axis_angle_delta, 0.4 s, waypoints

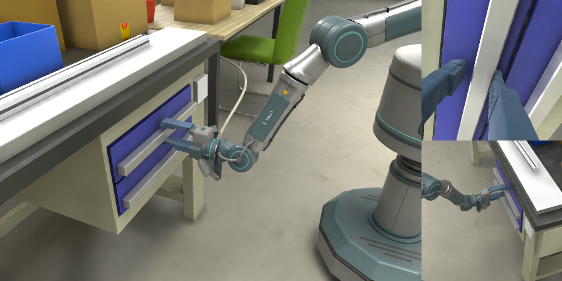R 380 -755 12, 0 -100 0, 0 0 -100, 42. Camera 1140 -294 535, -79 -33 -52, -39 92 1

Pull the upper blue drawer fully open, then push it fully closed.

position: 0.0 -0.1 -0.1; rotation: 0.51 0.27 0.82 0.2; gripper: 5.5
